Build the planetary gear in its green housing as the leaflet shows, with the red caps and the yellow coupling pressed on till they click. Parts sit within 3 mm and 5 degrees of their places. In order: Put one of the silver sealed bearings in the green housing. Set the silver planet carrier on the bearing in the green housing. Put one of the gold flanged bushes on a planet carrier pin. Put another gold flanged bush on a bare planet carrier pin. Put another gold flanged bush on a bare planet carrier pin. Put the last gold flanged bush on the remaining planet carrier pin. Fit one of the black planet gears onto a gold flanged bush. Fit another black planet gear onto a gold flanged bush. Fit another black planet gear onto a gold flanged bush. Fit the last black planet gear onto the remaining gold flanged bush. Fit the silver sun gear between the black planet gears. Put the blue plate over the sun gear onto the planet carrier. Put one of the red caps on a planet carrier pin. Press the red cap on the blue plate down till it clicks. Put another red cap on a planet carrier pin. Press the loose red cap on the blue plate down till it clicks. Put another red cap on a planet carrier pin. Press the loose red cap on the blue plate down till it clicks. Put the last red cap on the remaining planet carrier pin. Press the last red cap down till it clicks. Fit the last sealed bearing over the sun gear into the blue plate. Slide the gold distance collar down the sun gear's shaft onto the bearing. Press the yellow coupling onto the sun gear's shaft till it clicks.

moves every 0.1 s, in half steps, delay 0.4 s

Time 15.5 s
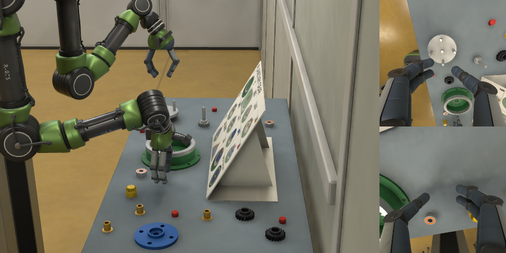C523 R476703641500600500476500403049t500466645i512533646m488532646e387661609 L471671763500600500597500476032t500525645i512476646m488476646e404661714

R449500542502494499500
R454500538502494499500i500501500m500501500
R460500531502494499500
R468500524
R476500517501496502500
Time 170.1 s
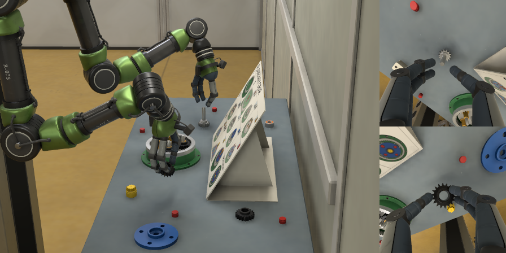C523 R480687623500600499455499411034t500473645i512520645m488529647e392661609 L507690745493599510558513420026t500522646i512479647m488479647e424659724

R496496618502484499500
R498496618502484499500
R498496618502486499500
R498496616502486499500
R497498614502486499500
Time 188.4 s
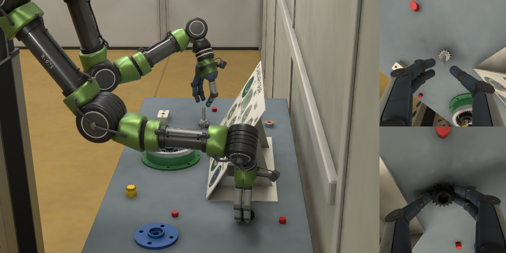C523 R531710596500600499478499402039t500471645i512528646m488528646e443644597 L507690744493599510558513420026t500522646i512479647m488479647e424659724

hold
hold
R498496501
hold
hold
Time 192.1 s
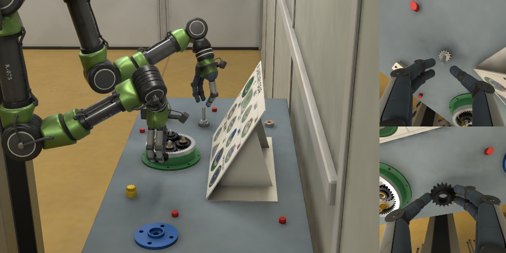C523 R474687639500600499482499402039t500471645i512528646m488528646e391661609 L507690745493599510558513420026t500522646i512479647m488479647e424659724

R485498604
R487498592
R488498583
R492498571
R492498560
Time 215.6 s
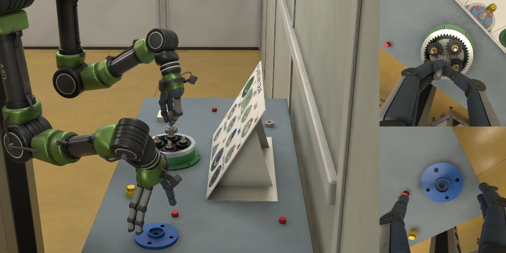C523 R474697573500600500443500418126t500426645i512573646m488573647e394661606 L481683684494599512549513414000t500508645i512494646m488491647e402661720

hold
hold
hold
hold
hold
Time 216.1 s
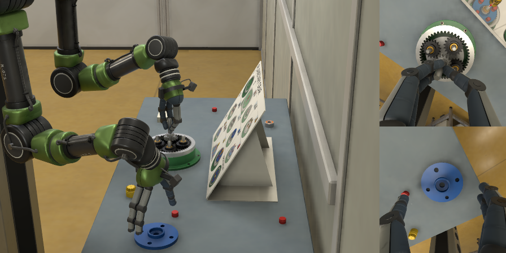C523 R474697573500600500443500418126t500426645i512573646m488573647e394661606 L481687683494599511549513414000t500508645i512494646m488491647e401661720

hold
L499500503
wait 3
L498500501503500501500
L498502501
L497506499505500502500
L497508499505500502500
L497508499
L498508501
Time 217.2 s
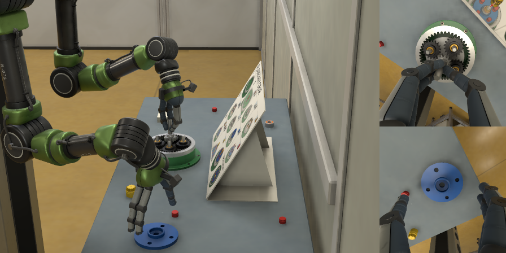C523 R474697573500600500443500418126t500426645i512573646m488573647e394661606 L481688684493599512549514414000t500508645i512494646m488491647e401661720

L498508501
L498508501
L498508501
L499508503
L499508503
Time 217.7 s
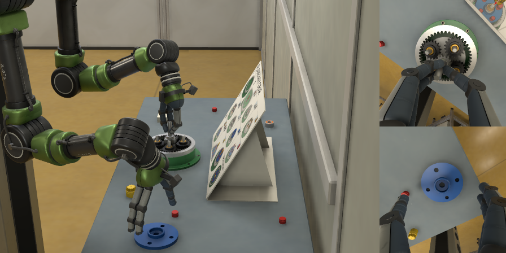C523 R474697573500600500443500418126t500426645i512573646m488573647e394661606 L481690684492599514549516414000t500508645i512494646m488491647e401661720

L498510501
hold
hold
hold
hold
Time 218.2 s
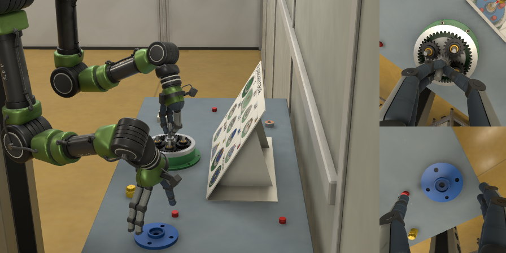C523 R474697573500600500443500418126t500426645i512573646m488573647e394661606 L481691683492599514549516414000t500508645i512495646m488491647e401661721

L498504505500506500500
L495502504500512500500
L495502504500518500500
L494502502500522500500
L494502502500520500500
hold
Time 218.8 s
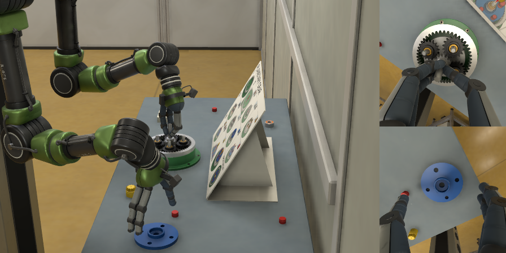C523 R474697573500600500443500418126t500426645i512573646m488573647e394661606 L481691683492599514548516414000t500507644i512495645m488491646e401661721

L497502503500500500500
L497502503500488500500
L499502504500478500500
L499502504500472500500
L499502504500470500500
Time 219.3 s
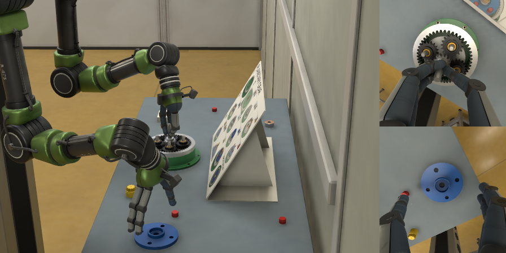C523 R474697573500600500443500418126t500426645i512573646m488573647e394661606 L480691683494599515537516409000t500507644i512496645m488491646e401661720

L499502504500468500500
L499502504500472500500
L499502503500478500500
L499502503500490500500
L499502503500502500500
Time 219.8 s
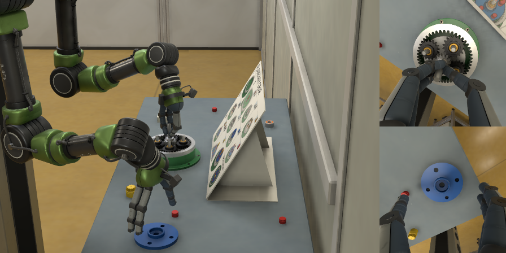C523 R474697573500600500443500418126t500426645i512573646m488573647e394661606 L480691683492599514549516414000t500507644i512496645m488491646e400661721

L499502503500514500500
L497502503500520500500
L496502501500516500500
hold
hold
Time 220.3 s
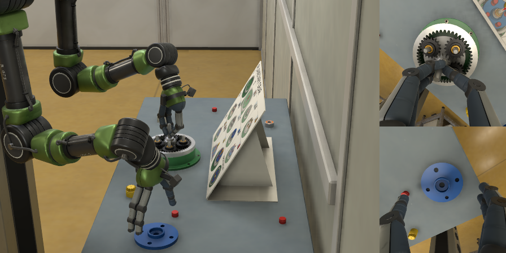C523 R474697573500600500443500418126t500426645i512573646m488573647e394661606 L481691683490599513559516421000t500507644i512496645m488491646e400661721

L499502503
hold
hold
Lt500496498i500500499m500504498
Lt500504500i500493501m500497500
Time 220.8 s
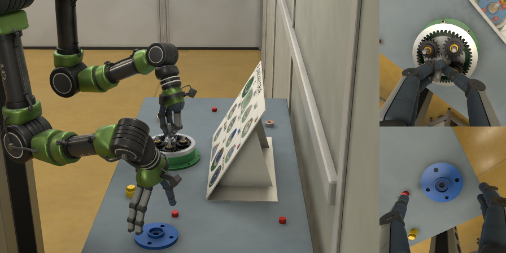C523 R474697573500600500443500418126t500426645i512573646m488573647e394661606 L481691683492599514552516416000t500507644i512496645m488492646e400661721

L497502503t500513501i500485501m500489500
Lt500516501i500483502m500487500
Lt500513501i500482502m500487500
Li500485502m500491500
Lm500494500
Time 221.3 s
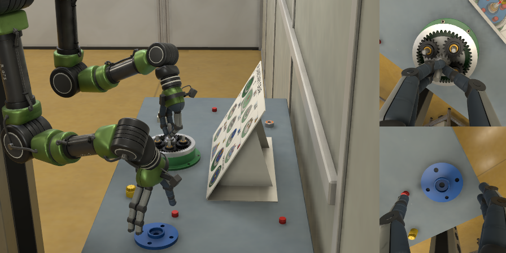C523 R474697573500600500443500418126t500426645i512573646m488573647e394661606 L481692683492599514552516416000t500508644i512494644m488490646e400661721

Li500494501
Li500499500m500500501
Li500504500m500503500
Lm500504500
Li500504500
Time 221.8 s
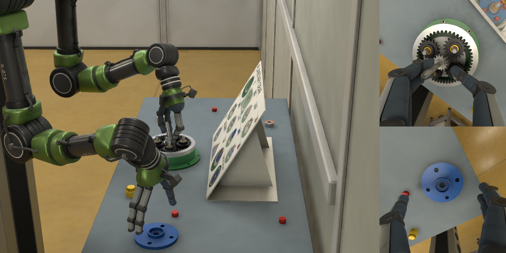C523 R474697573500600500443500418126t500426645i512573646m488573647e394661606 L481692683492599514552516416032t500523645i512474647m488475646e400661721

hold
hold
hold
L498498505t500499500i500501500
L495494508t500496499i500504499m500503499
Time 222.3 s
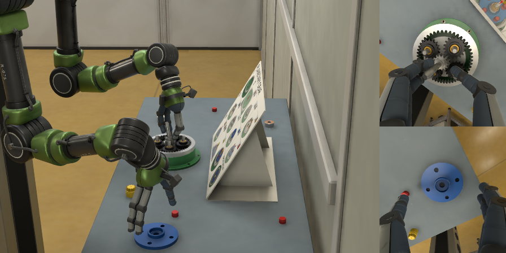C523 R474697573500600500443500418126t500426645i512573646m488573647e394661606 L481692683492599514552516416029t500523645i512477647m488477647e400661721

L493492511t500497500i500504500m500503500
L495490508t500496500i500505500m500505500
L496492506t500497500i500504500
Lt500496500i500504500m500504500
Lt500498499i500502499m500502499
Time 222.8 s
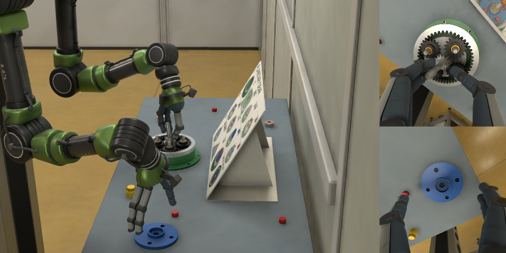C523 R474697573500600500443500418126t500426645i512573646m488573647e394661606 L480691684492599514552516416024t500521645i512480646m488479646e400661721

Lt500498500i500503500m500503500
Lt500497500i500505500m500504500
Lt500497501
Lt500497501i500499500m500504500
Lt500496501m500504501
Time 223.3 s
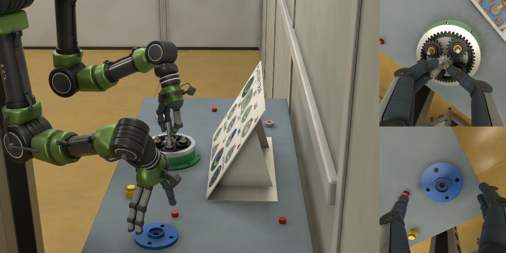C523 R474697573500600500443500418126t500426645i512573646m488573647e394661606 L480690685492599514552516416016t500517645i512484646m488484646e399661721

Lt500495500m500504500
Lt500494500m500505500
Lt500494500m500506500
Lt500495500m500506500
Lt500498499i500502499m500501499
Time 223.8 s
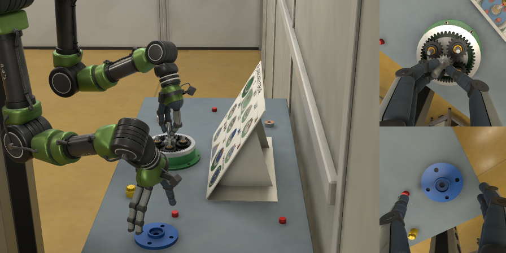C523 R474697573500600500443500418126t500426645i512573646m488573647e394661606 L480690685492599514552516416009t500512646i512485647m488488647e399661721

Lt500496497i500506498m500502498
Lt500495497i500507498
L498498501500502500500t500494497i500508498m500503499
L498498501500506500500t500497499i500505499m500501500
L498498501500510500500
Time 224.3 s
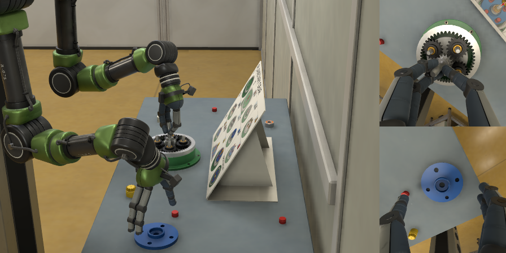C523 R474697573500600500443500418126t500426645i512573646m488573647e394661606 L480690685492599514552516416001t500507646i512484647m488494647e399661721

L498500501500514500500
L498500501500516500500
L496500501500518500500
L496500501500516500500
L498500501500512500500
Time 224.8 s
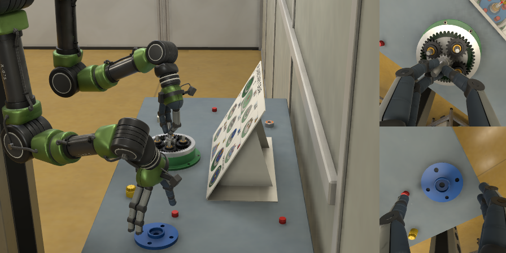C523 R474697573500600500443500418126t500426645i512573646m488573647e394661606 L480690685492599514548516414000t500506645i512486647m488495646e400661721

L500502500
L499502498500500500500
L501504497500496500500
L501504496500494500500
L501504497500494500500
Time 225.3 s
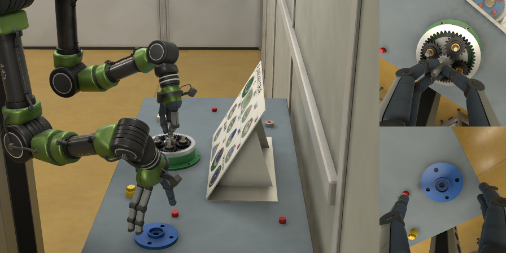C523 R474697573500600500443500418126t500426645i512573646m488573647e394661606 L480691685494599515540516410000t500506645i512486647m488495646e400661721

L499502498
L499502498500496500500
L500500500
hold
hold
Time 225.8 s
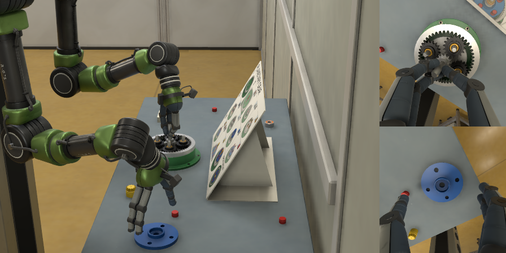C523 R474697573500600500443500418126t500426645i512573646m488573647e394661606 L480692684493599515542516411000t500506645i512486647m488495646e400661721

L498498501i500505498
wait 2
Lt500498499i500503499
Lt500499500i500499500
Lt500502500i500498500m500498500
Lt500503500i500497500m500497500
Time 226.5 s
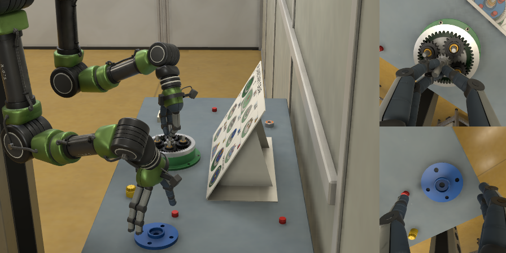C523 R474697573500600500443500418126t500426645i512573646m488573647e394661606 L480692684493599515543516411000t500506645i512486647m488495646e400661721

Lt500504500i500496500m500495500
Lt500510500i500492500m500489500
Lt500514500i500490500m500485500
Li500494500m500488501
Li500499500
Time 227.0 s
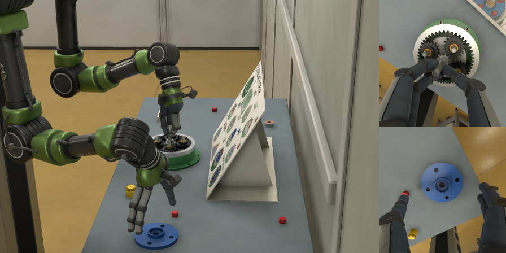C523 R474697573500600500443500418126t500426645i512573646m488573647e394661606 L480692684493599515543516411004t500509645i512483647m488493646e400661721

Li500503500
hold
hold
L498490501
L498480501
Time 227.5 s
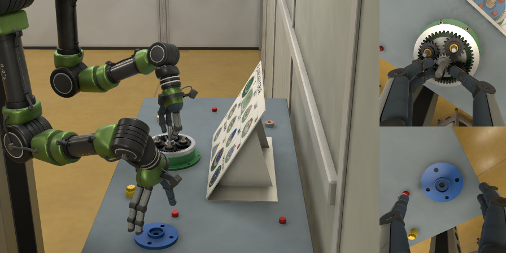C523 R474697573500600500443500418126t500426645i512573646m488573647e394661606 L480692684493599515543516411028t500523645i512476647m488479647e401661721

L500464500
L500454500
L501448504
L502452510i500499500
L504464524497500499500
L509476535497498499500
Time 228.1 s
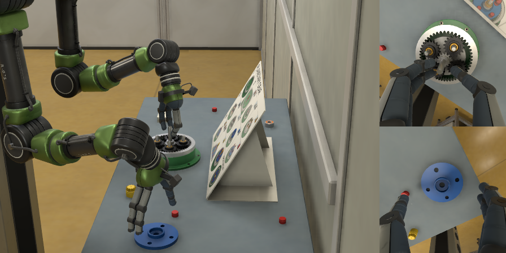C523 R474697573500600500443500418126t500426645i512573646m488573647e394661606 L480688684493599515543516411028t500523645i512478647m488478647e401661720

L511488543497498497500
L513496546497498497500t500501500m500499500
L514500550497498497500
L516504556495498498500i500499500
L518504568495498498500m500499500
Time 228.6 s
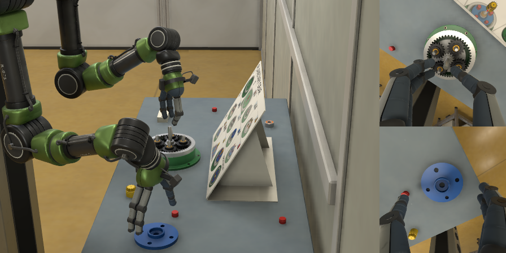C523 R474697573500600500443500418126t500426645i512573646m488573647e394661606 L482681687493599514543515411028t500523645i512478647m488478647e404661719

L522506577494498496500t500501500m500499500
L525506591494498496500
L528508600492498495500t500501500i500499500m500499500
L531508608492496495500m500499500
L532506610492496495500t500501500m500499500
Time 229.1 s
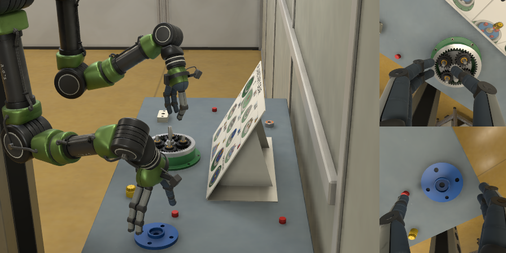C523 R474697573500600500443500418126t500426645i512573646m488573647e394661606 L485681698495599510545511411030t500524645i512477647m488477647e403661719

L532506610494496496500
L533506607494498496500
L534508605497498497500
L538508603497498497500i500499500m500499500
L538510605497496497500
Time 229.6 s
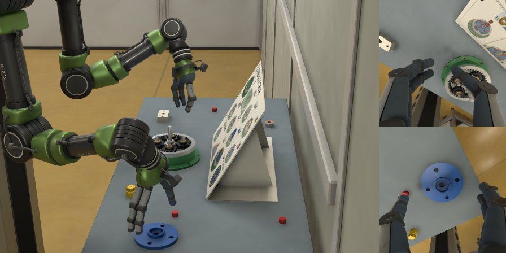C523 R474697574500600500443500418126t500426645i512573646m488573647e394661606 L492683720498600503547504412032t500525645i512476647m488476647e408661718

L540510609
L540510609
R497500499t500501500 L542512608
R500508500t500504501i500497501m500497501 L542512604502498499500
R500516500t500503500i500496500m500497500 L541512602
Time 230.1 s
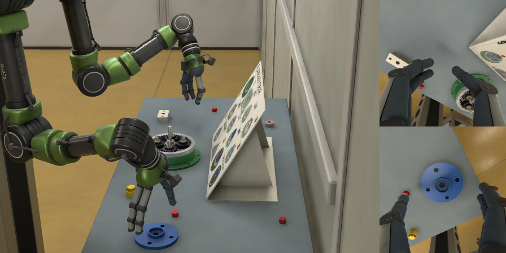C523 R474697574500600500443500418126t500426645i512573646m488573647e394661606 L499685738500600500549500413033t500526645i512475647m488475647e416661722

R500528500t500502501i500498501m500499501 L539512594502496499500
R500536500t500505501i500496501m500497501 L537512589
R500538500t500501500i500501500m500501500 L533512579
R500536500t500503500i500497500m500498500 L528510571
R498532501t500500499i500499499m500500499 L525514563
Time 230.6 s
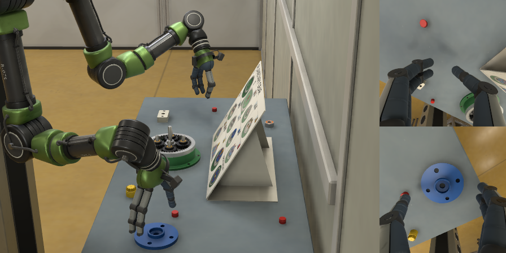C523 R475699574500600500443500418124t500429646i512570647m488571647e394661606 L509688761500600500550500413034t500526645i512475647m488475647e430657733

R497528499i500498499m500498499 L522520554500498500500
R497524499t500499499i500502499m500500499 L518534543
R500520500t500503500i500498500m500499500 L512542528
R500516500t500500499i500499500m500499500 L505546515
R498512501t500503501i500497501m500498501 L500542506
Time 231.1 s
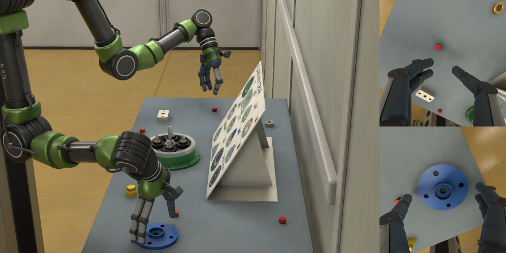C523 R475706574500600500443500418119t500432646i512568647m488570647e393661606 L514690774500600500551500414034t500526645i512475647m488475647e437654739

R497510499t500498500i500501500m500499500 L498536501
R497510499i500501500 L497526499
L497516499
hold
hold
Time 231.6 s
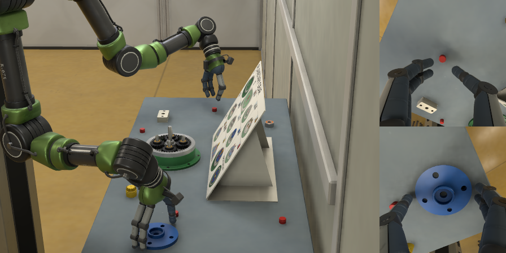C523 R475710574500600500443500418116t500433646i512566647m488568647e393661607 L517699779500600500552500414034t500526645i512475647m488475647e439652743

Rt500504501i500497501m500498501
Rt500508502i500494501m500495501
Rt500509502i500493502m500493502
Ri500494501m500494501
Rt500504501i500497501m500496501
Rt500500499i500499500m500498500
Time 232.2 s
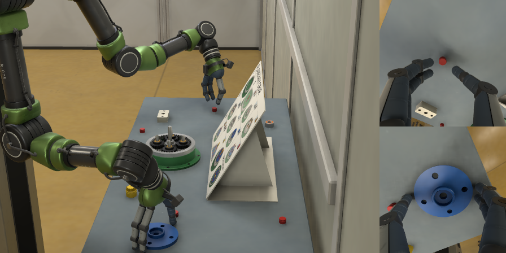C523 R475711574500600500443500418118t500432646i512567647m488567647e393661607 L517702779500600500552500414034t500526645i512475647m488475647e439652742

Rt500498500i500501500m500500499
Rt500497499
Ri500502499m500501499
R497502499t500497499m500502500
Ri500503499
Rm500502500
Rt500505501i500496501m500495501
Rt500515502i500488502m500488502
Rt500525502i500480503m500480503
Rt500525501i500480502m500480502
Rt500523500i500481501m500481501 L499498496
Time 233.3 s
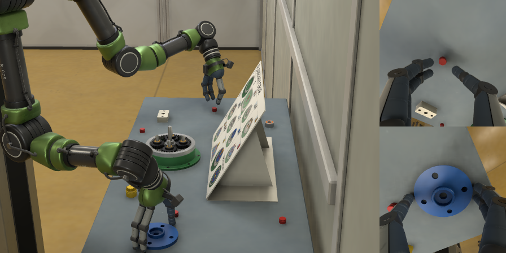C523 R475711574500600500443500418113t500435646i512565647m488566647e393661607 L517702779500600500552500414034t500526645i512475647m488475647e439652742

Rt500523500i500480501m500480501
hold
Rt500523500i500479501
hold
hold
hold
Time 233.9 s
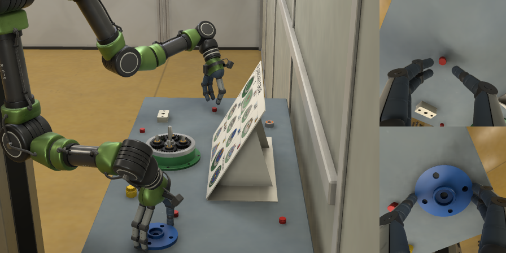C523 R475710574500600499443499418100t500443647i512560648m488561648e393661607 L517702779500600500552500414034t500526645i512475647m488475647e439652742

R497498499
R497494499
R499492498
R499488498
R499486498
R499486498
hold
R500492500
R498494501
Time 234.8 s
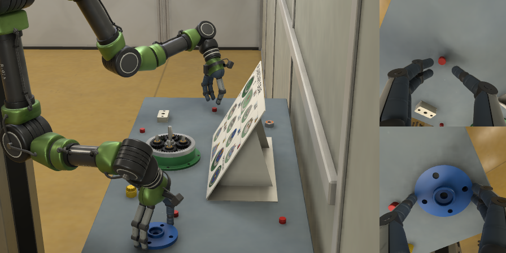C523 R475709574500600500443500418100t500443646i512560648m488560648e393661607 L517702779500600500552500414034t500526645i512475647m488475647e439652742

hold
hold
hold
R497488499
R497478499
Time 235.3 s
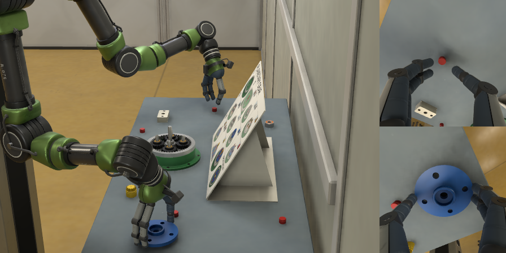C523 R475708574500600500443500418100t500443646i512560648m488560648e393661607 L517702779500600500552500414034t500526645i512475647m488475647e439652742

R497462499
R497448499
R497434499
R498426501
R498420501
R498418505
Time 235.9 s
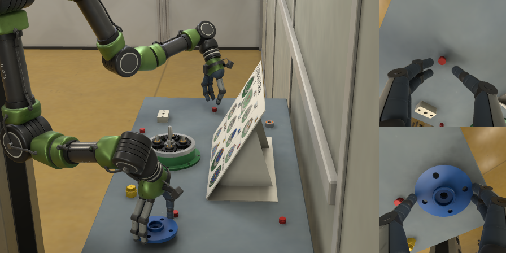C523 R475704574500600500443500418100t500443646i512560648m488560648e393661606 L517702779500600500552500414034t500526645i512475647m488475647e439652742

R497422516500498500500
R498428530
R501444549501496502500
R502462565501494502500
R502480582501492502500 L498498501
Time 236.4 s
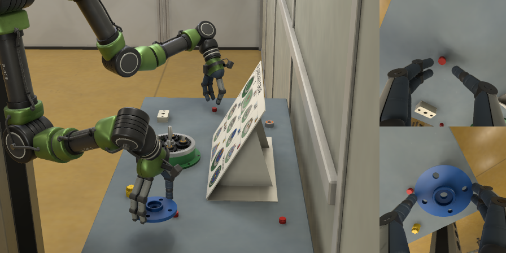C523 R475690574500600500443500418100t500443646i512560648m488560648e396661605 L517702779500600500552500414034t500526645i512475647m488475647e439652742

R503490595500492500500
R502496606500492500500
R503500614502492499500
R502502616502490499500
R504502616502490499500
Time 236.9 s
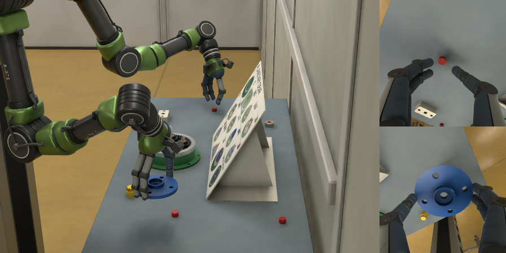C523 R476681587499600499447499415100t500443646i512560648m488560648e395661606 L517702779500600500552500414034t500526645i512475647m488475647e439652742

R504500616502490499500
R504498616502492499500
R501496614502492499500
R499496613502490499500
R501494613502490499500
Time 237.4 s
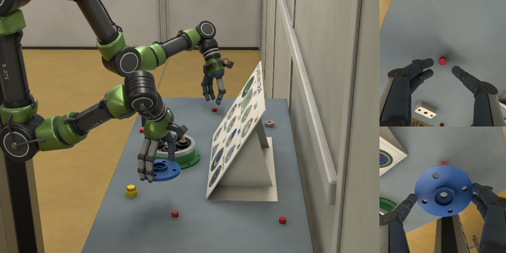C523 R477682610499600499452499412100t500443646i512560648m488560648e391661609 L517702779500600500552500414034t500526645i512475647m488475647e439652742

R503496614502490499500
R503496614502490499500
R501498614502490499500
R501498613502490499500
R502498612500490500500
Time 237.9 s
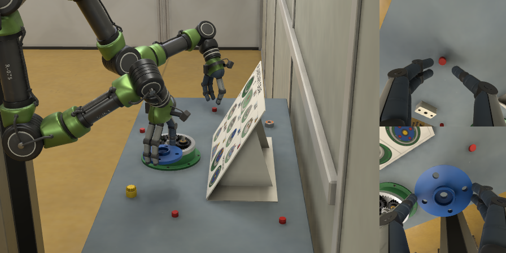C523 R478681631499600499457499410100t500443646i512560648m488560648e392661609 L517702779500600500552500414034t500526645i512475647m488475647e439652742

R501498608500492500500
R502500604500492500500
R500498594502492499500
R500496583
R500496570502494499500
